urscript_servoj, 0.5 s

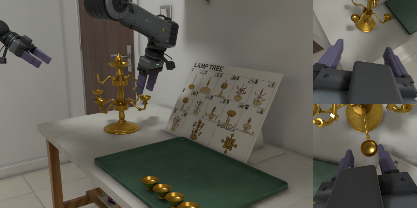R joints -8 -5 16 85 -54 -70 -43, 358 -178 180, 7 32 -94, 98 -21 0, 56. L joints 7 67 -62 99 -16 20 24, 310 238 275, 24 -77 -59, -95 -30 0, 94. Torso joints 781. Base. Camera -828 -702 450, 90 36 -25, 37 -93 -2
servoj([-0.1316, -0.0890, 0.2726, 1.4760, -0.9361, -1.2142, -0.7444]) # right
rq_move(103) # right
servoj([0.1212, 1.1698, -1.0768, 1.7224, -0.2807, 0.3466, 0.4166]) # left
rq_move(0) # left
set_torso([0.781])
set_base([0.000, 0.000, 0.0000])

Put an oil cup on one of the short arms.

servoj([-0.3708, -0.1019, 0.2852, 1.6938, -0.8796, -1.1886, -0.6963]) # right
servoj([0.1205, 1.1716, -1.0764, 1.7249, -0.2799, 0.3457, 0.4175]) # left
